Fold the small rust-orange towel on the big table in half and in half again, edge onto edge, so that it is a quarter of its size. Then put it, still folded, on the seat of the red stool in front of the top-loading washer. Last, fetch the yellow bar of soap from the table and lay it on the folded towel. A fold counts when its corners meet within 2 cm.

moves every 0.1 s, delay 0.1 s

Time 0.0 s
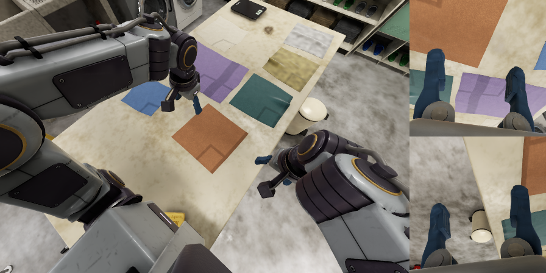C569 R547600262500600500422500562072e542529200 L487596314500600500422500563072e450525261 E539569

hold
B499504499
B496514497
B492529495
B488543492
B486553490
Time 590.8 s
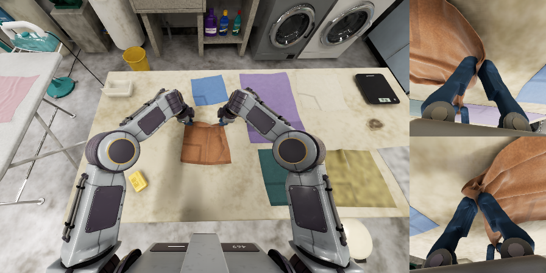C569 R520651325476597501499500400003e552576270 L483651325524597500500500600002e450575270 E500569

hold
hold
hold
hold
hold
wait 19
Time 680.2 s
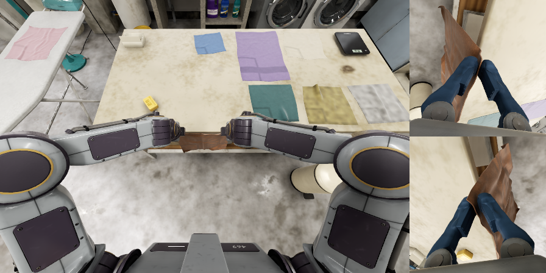C569 R527642309501596528500528404001e560554261 L471643309500596528500472596002e439552260 E500569

R500524535484500500500 L500524534484500500500
R500518530486500501500 L499518530487500500500
R500514524489500501500 L500514524490500500500
R500508515 L500508516494500500500
R500504508 L501504508
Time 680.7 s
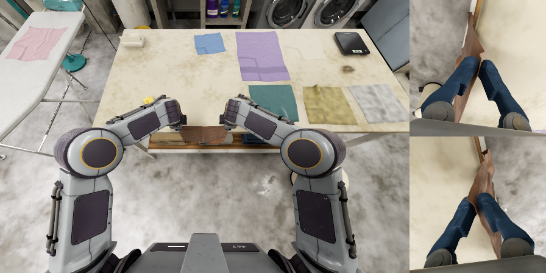C569 R527651321500600509500509400001e550567267 L470651321500600509500491600002e448565267 E500569

L500501503499500500500
R499500501500500500500
hold
hold
hold
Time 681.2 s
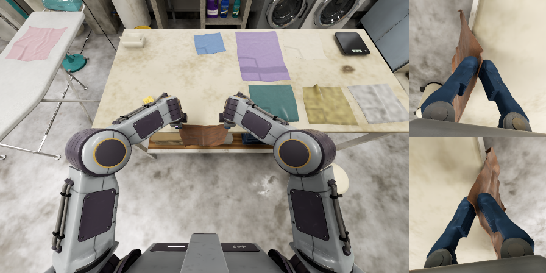C569 R527651322500600508500508400001e549568268 L470651321500600508500492600002e449566267 E500569

B502500500
B507500500
B517500500
B527501500
B538501500
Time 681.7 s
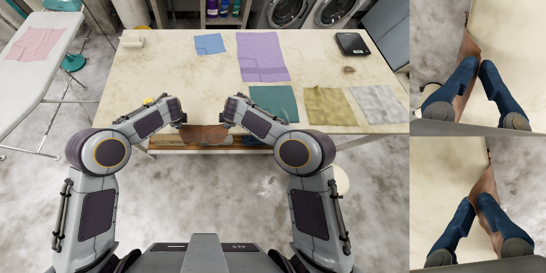C569 R527651321500600509500509400001e549568268 L470651321500600508500492600002e449566268 E500569

B546501500
B554500500
B561501500
B566501500
B569501500
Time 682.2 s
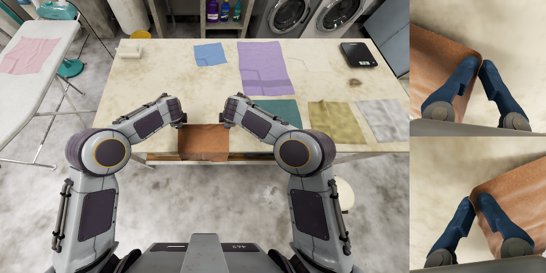C569 R527651322500600509500509400001e549568268 L470651321500600509500491600002e449566267 E500569

B571501500
B572501500
B571501501
B569501501
B565501500
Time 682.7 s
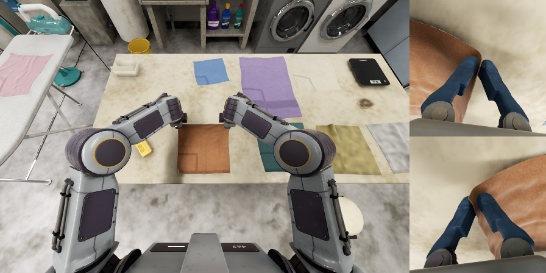C569 R527651322500600509500509400001e549568267 L470651322500600509500491600002e449566267 E500569

B559501500
B552501500
B544501500
B535501500
B525501500
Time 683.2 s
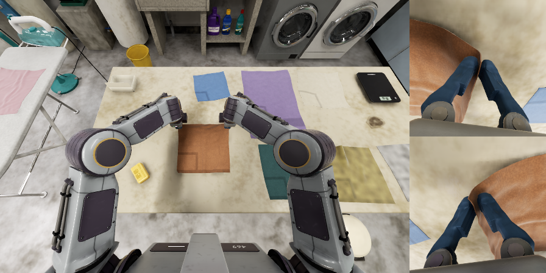C569 R527651322500600509500509400001e549568267 L470651322500600509500491600002e449566267 E500569

B515500500
hold
hold
hold
hold
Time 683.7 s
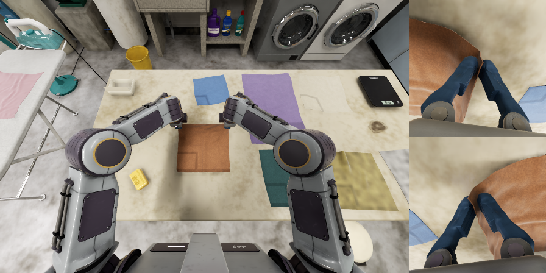C569 R527651322500600508500508400001e549568268 L470651321500600508500492600002e449566267 E500569

hold
hold
hold
hold
hold
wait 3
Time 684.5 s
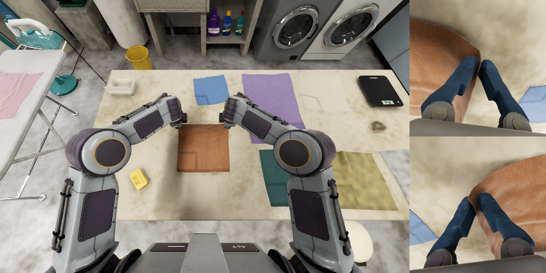C569 R527651322500600509500509400001e549568268 L470651321500600508500492600002e449566267 E500569

hold
hold
hold
hold
hold
